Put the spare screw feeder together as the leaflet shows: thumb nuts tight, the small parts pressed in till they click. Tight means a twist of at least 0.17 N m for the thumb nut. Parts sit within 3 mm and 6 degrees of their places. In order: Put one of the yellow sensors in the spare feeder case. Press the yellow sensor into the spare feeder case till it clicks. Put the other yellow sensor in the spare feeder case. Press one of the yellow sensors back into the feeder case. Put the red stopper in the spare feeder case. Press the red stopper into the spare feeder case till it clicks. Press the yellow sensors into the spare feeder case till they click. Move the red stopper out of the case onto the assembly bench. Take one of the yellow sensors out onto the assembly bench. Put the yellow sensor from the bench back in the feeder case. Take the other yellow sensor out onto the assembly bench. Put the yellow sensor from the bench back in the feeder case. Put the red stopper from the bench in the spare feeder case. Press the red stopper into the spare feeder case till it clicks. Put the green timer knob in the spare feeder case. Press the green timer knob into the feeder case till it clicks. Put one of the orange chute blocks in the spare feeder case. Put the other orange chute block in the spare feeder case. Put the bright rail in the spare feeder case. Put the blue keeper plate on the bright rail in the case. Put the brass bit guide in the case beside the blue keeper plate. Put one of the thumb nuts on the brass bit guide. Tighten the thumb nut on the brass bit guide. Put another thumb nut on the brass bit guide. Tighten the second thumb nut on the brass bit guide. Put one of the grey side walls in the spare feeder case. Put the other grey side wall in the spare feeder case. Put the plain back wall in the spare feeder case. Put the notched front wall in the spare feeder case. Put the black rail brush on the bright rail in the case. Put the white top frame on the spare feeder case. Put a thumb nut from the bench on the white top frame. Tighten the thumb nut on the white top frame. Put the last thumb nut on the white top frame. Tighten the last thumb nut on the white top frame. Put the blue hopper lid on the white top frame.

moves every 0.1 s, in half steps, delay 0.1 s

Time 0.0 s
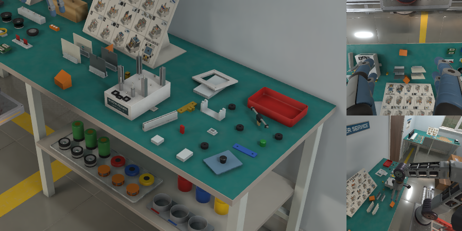C536 R399690663500600500423500564126t518426647i518574647m482574647r482426647e338596598

hold
R500502506
R504504514
R509510532
R515516553
R520522571
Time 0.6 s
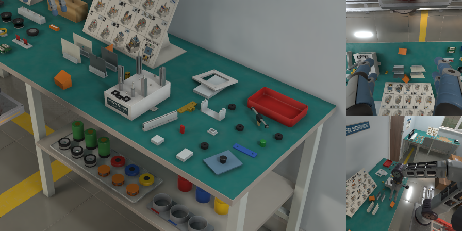C536 R401692669500600500423500564126t518426647i518574647m482574647r482426647e343595602

R523524582
R525524589
R525526592
R524524591
R525524592
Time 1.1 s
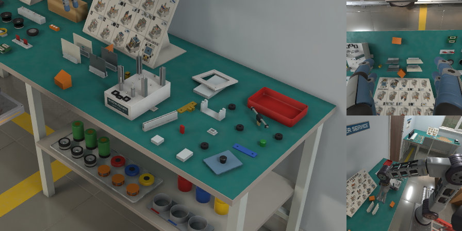C536 R407698690500600499423500564126t518426647i518574647m482574647r482426647e357596621

R525522592
R527524593
R525524592
R528528595
R527528593
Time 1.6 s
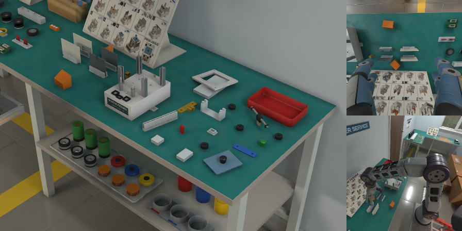C536 R414704713500600499423500564126t518426647i518574647m482574647r482426647e369602641

R528528592
R525524589
R524524591
R524524591
R527526590
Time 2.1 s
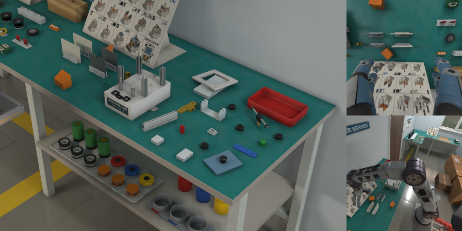C536 R421710736500600499423500564126t518426647i518574647m482574647r482426647e378613660

R527528590
R524528593
R522526589
R523522579
R520518558
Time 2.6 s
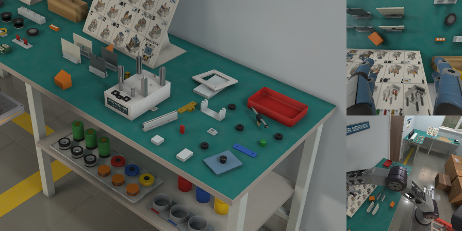C536 R427717758500600499423500564126t518426647i518574647m482574647r482426647e385629678

R514514539
R506506521
hold
hold
hold
hold
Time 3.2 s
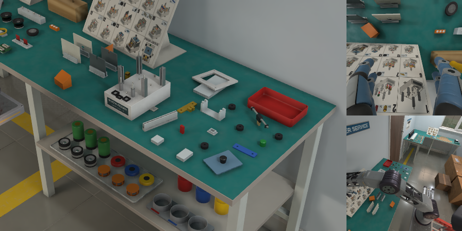C536 R429718763500600500423500564126t518426647i518574647m482574647r482426647e387634682

Rt500494497i500506497m500506497r500494497
Rt500485491i500516492m500516492r500484492
Rt500478485i500524486m500524486r500476486
Rt500479484i500523485m500523485r500477485
Rr500485489
Ri500507494m500507494r500493494
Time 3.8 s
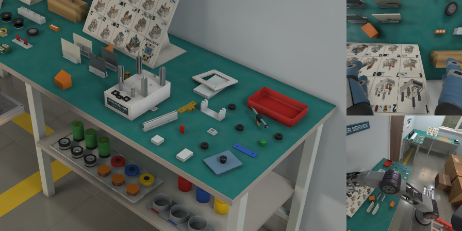C536 R429718763500600500423500564126t518402630i518598633m482598633r482402633e387634682

hold
Rt500500499
hold
R504500501503500497500
R508500499507500495500
R517500499511502491500
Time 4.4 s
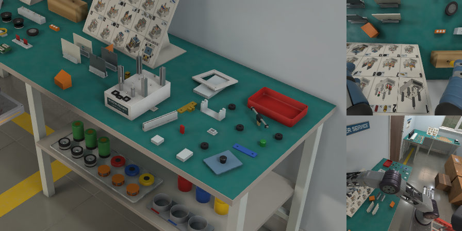C536 R430719764501600501423500564126t518400627i518603629m482603629r482397629e386633681

R523500499515502486500
R528502498520502483500
R531502498523502480500
R534502498524504479500
R534502498526504477500
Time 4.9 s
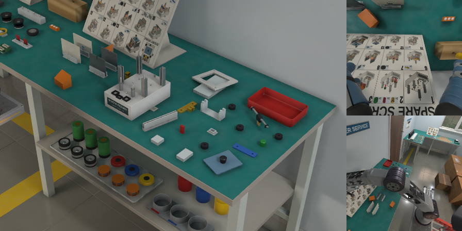C536 R437719764514598516425500566126t518400627i518603629m482603629r482397629e385626675

R534502498526504477500
R534502498524502479500
R534504501524502479500
R533504499524502479500
R530504500523502480500
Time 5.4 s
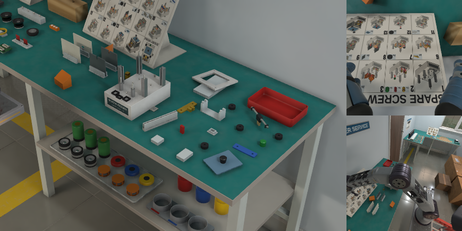C536 R446720764532588535426500568126t518400627i518603629m482603629r482397629e383621669

R525504498519502485500
R520504499512502489500
R511502499508502491500
hold
hold
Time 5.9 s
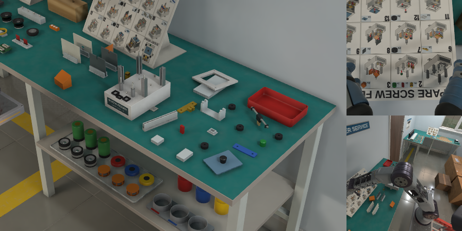C536 R451720764542579544428500569126t518400627i518603629m482603629r482397629e383620667

hold
R498508496499500501500
R494516492497500503500
R489532485495500506500
R483544477492500509500
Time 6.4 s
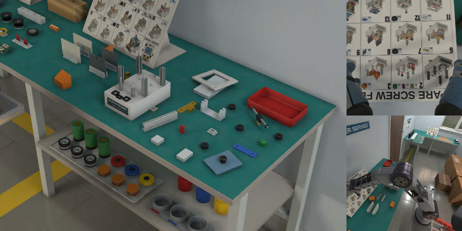C536 R450722763542580544428500569126t518400627i518603629m482603629r482397629e384620668

R478560470488500511500
R475566465488500511500
R472572465487500512500
R472568465487500512500
R474564469488500511500
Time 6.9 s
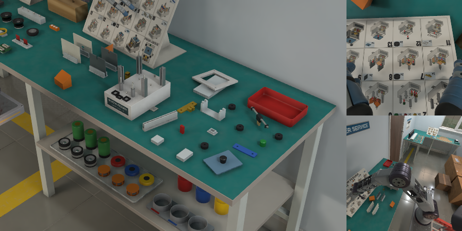C536 R444738755534587535428500569126t518400627i518603629m482603629r482397629e386623671

R479554473491500510500
R485540481493500507500
R491526489496500504500
R494512495
R499504499499500501500
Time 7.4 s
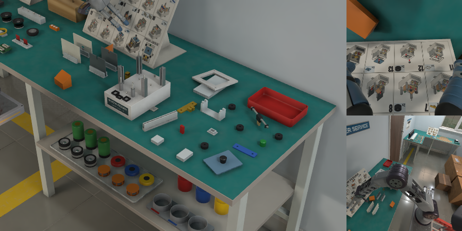C536 R440748750528591530427500569126t518400627i518603629m482603629r482397629e387625673

R500500500
hold
hold
R507494495
R518488492501500499500
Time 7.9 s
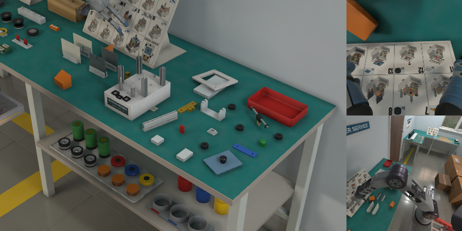C536 R440748749528591530428500569126t518400627i518603629m482603629r482397629e387625673

R535476485503500497500
R550468480504500496500
R565458472505500494500
R573454472505500494500
R579450468507500495500
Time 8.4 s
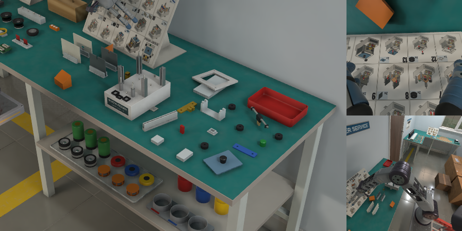C536 R453740744531589533427500569126t518400627i518603629m482603629r482397629e391622666

R580452470507500495500
R582454468505500494500
R582456468505500494500
R582456468505500494500
R578456470505500494500
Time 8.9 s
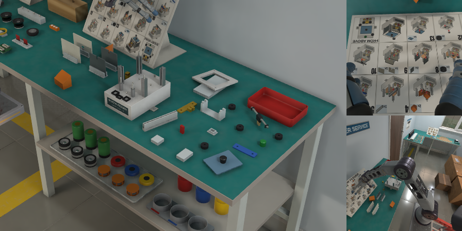C536 R473728736535586537427500569126t518400627i518603629m482603629r482397629e397620657

R572460473505500494500
R564468476505500494500
R546476482
R529486488503502497500
R512492495
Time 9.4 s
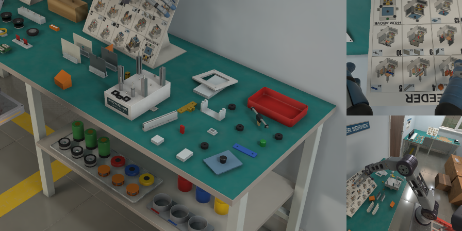C536 R487721730538583540427500569126t518400627i518603629m482603629r482397629e401620653

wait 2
R500500500
hold
R499502499
R497508495499500501500
R491520486497500503500
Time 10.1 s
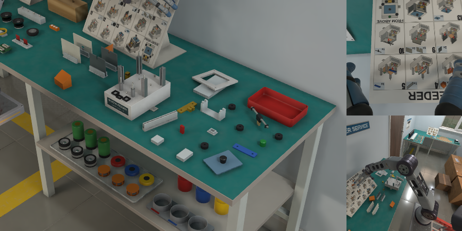C536 R487721730539583540428500569126t518400627i518603629m482603629r482397629e401620653

R485536478495500506500
R480548471493500507500
R478556467491500508500
R477560463491500508500
R472566462491500508500
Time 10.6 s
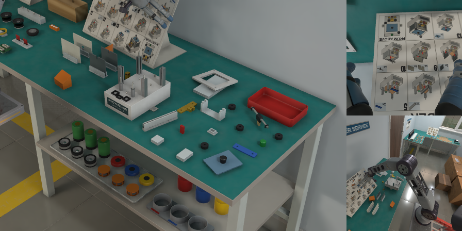C536 R482733723534587535428500569126t518400627i518603629m482603629r482397629e402621653

R472564465492500509500
R474558469492500509500
R480544477492500506500
R488530484
R494516492
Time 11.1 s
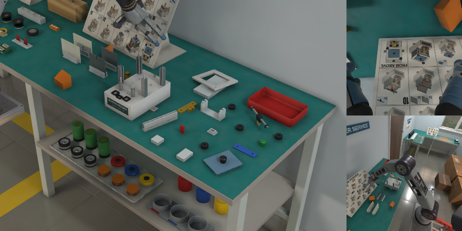C536 R476746716529591529428500569126t518400627i518603629m482603629r482397629e405623654

R498506496499500501500
hold
hold
hold
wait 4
R493498496
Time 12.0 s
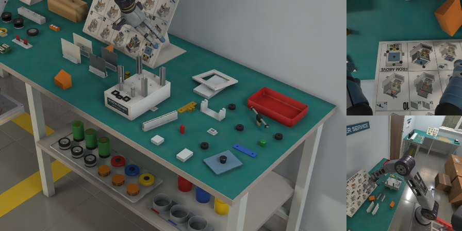C536 R476746715528592529428500569126t518400627i518603629m482603629r482397629e405624654

R483492493499498501500
R468480485496498504500
R455472479493498507500
R439462472489498509500
R432458469488498511500
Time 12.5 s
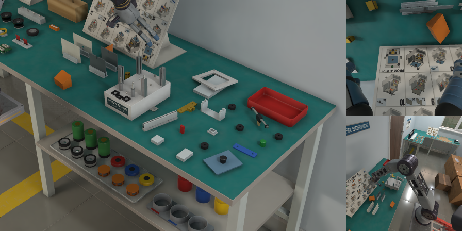C536 R467741711524594526427500568126t518400627i518603629m482603629r482397629e399618651

R426456466488498511500
R427458465488498511500
R427458465488498511500
R430460465488498511500
R427460465488498511500
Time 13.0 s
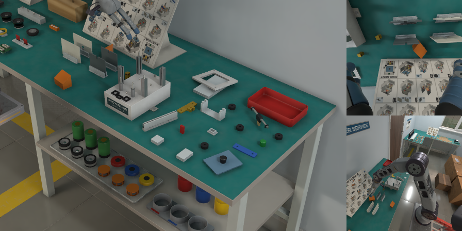C536 R448731702516597517426500567126t518400627i518603629m482603629r482397629e386608643

R426460466488498511500
R427460468488498511500
R429460469488498511500
R429458469488498511500
R431458466488498511500
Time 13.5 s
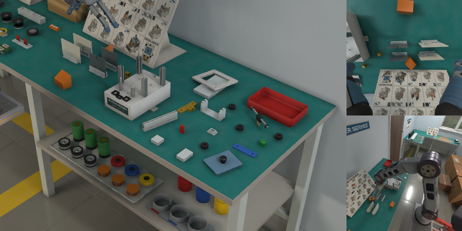C536 R430720694507599507424501566126t518400627i518603629m482603629r482397629e373601635

R437462468488498511500
R444468472491498510500
R459476483493498507500
R474486487496498504500
hold
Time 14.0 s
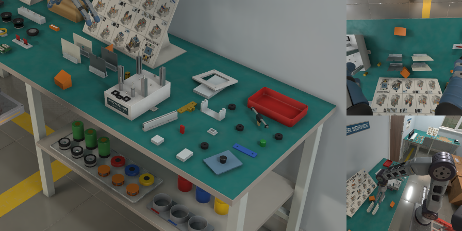C536 R417713688501600501423500564126t518400627i518603629m482603629r482397629e365598628

R497498497499500501500
hold
hold
hold
B500497500
B500490500
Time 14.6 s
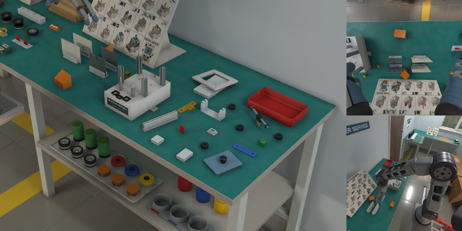C536 R417713688500600500423500564126t518400627i518603629m482603629r482397629e366598628

B500478500
B500466500
B499454500
B499445500
B499437500
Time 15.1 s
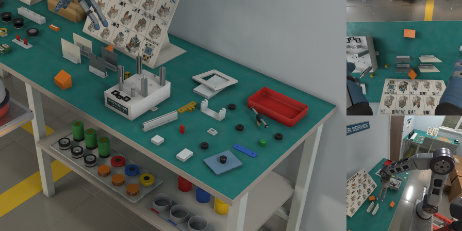C536 R430713676500600500423500564126t518400627i518603629m482603629r482397629e379598617

B500432500
B499429501
B499428501
R499498499 B499428501
B499431500
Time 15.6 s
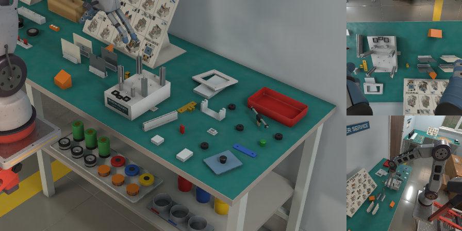C536 R457713654500600500423500564126t518400627i518603629m482603629r482397629e405598594

B499437500
B500445500
B500453500
B499463500
B499475500
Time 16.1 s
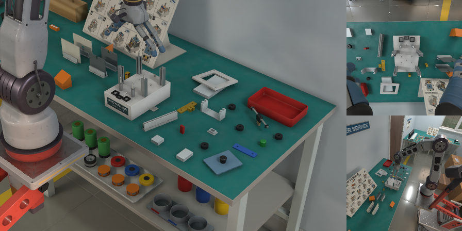C536 R477713636500600500423500564126t518400627i518603629m482603629r482397629e426598577

B500488500
hold
hold
hold
hold
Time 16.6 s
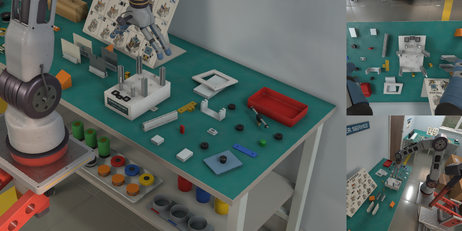C536 R479713634500600500423500564126t518400627i518603629m482603629r482397629e428598575

hold
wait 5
R496506499499500501500
R491516498496500504500
R484532491492500506500
R478544489489500509500
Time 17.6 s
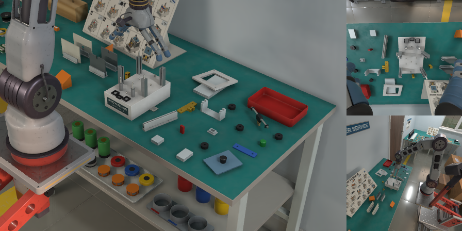C536 R478716634498600497423500564126t518400627i518603629m482603629r482397629e429598576

R471558485485500511500
R468566488482500514500
R465570485482500514500
R465570485484500515500
R468564485485500514500
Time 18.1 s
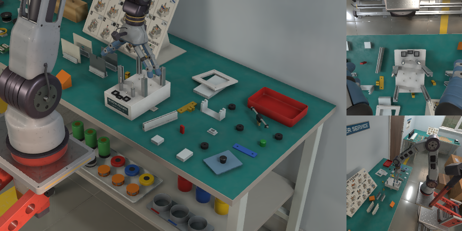C536 R469732630487598484423500564126t518400627i518603629m482603629r482397629e437603588

R472556489487500512500
R480538490491500508500
R487526494493500505500
hold
hold
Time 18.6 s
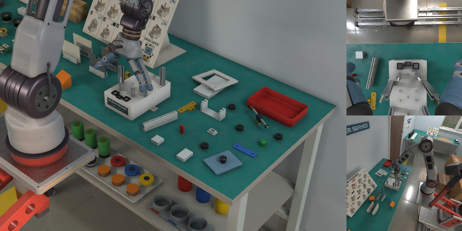C536 R464741628480595476423500564126t518400627i518603629m482603629r482397629e441607595

hold
R500500500
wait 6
R499494501500504500500
R496484504501508499500
R492470512504514496500
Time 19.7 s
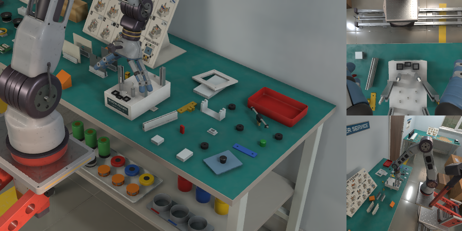C536 R464740628480595477424500565126t518400627i518603629m482603629r482397629e441607594

R490458518507520493500
R486446522508526491500
R484444524508532491500
R485452526507534493500
R489468528505534494500
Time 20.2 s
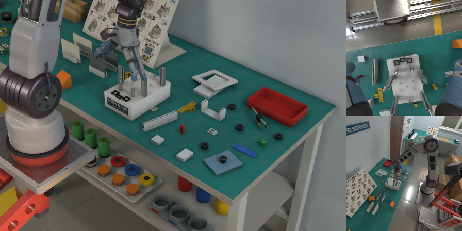C536 R461729633483598486440501580126t518400627i518603629m482603629r482397629e432601585

R489484530504534493500
R491494532501534493500
R492498533501534493500
R494500534501534493500
R492500533501536493500
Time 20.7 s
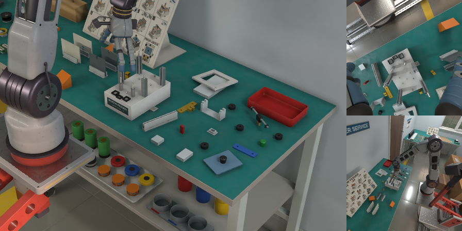C536 R459726641486599493466502594126t518400627i518603629m482603629r482397629e430601586

R492500533501536493500
R492500533501534493500
R491500535501534493500
R491500535501534493500
R491500535501534493500
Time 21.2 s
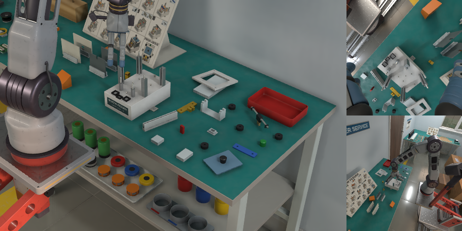C536 R457726649491600496496503600126t518400627i518603629m482603629r482397629e429602589

R494500534501534493500
R494500534502534491500
R492500533502536491500
R491502532501534493500
R494506534502534494500
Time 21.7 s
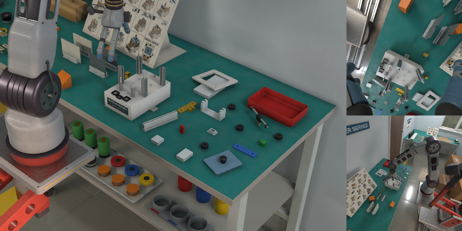C536 R456726658497600499526502596126t518400627i518603629m482603629r482397629e428603593

R497512537502534494500
R501528538501536496500
R505542539499534499500
R508548539500532500500
R506544535500528500500
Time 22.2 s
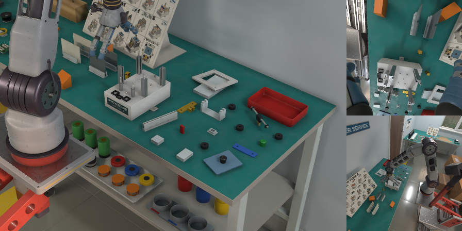C536 R456732667500600499553501585126t518400627i518603629m482603629r482397629e430608603

R504532525501520499500
R504522517501512499500
hold
R500504503501502501500
R500498500
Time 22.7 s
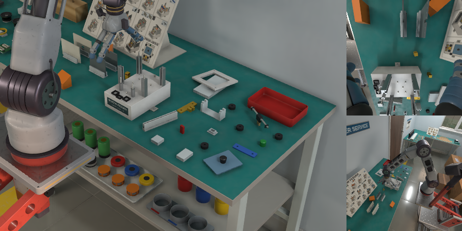C536 R457738672501600500564500577126t518400627i518603629m482603629r482397629e431611608

hold
hold
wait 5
Rt500500501i500499501m500499501r500501501
Rt500506506i500493506m500493506r500507506
Rt500515513i500483512m500483512r500517512
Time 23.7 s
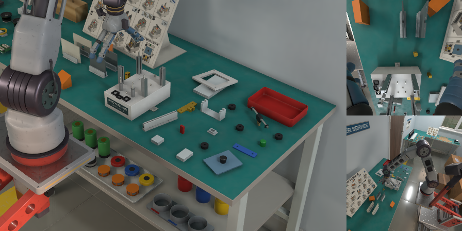C536 R457738672500600500564500577126t518401629i518601630m482601630r482399630e432611608

Rt500522516i500476515m500476515r500524515
Rt500520513i500478512m500478512r500522512
Ri500486507m500486507r500514507
hold
Rt500502501
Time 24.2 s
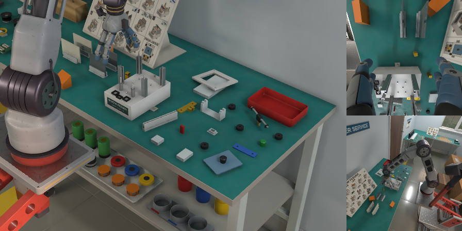C536 R457738672500600500564500577126t518425646i518575646m482575646r482425646e432611608

hold
Rt500502500i500497501m500497501r500503501
R500502500t500505502i500491503m500491503r500509503
R500504503500498500500t500502500i500497500m500497500r500503500
R503506505500496500500t500503501i500497501m500497501r500503501
R505504510500496500500t500511503i500484504m500484504r500516504
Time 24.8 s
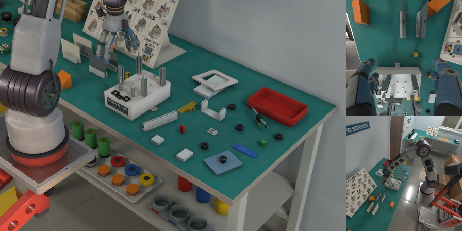C536 R457738673500600500564500577123t518430648i518569648m482569648r482431648e432611608

R505504510500496500500t500500499i500500499m500500499r500500499
R505506510500494500500t500501498i500500498m500500498r500500498
R506508508500494500500t500501497i500501496m500501496r500499496
R508506509500494500500t500507499i500495498m500495498r500505498
R506506511500496500500t500510500i500491499m500491499r500509499
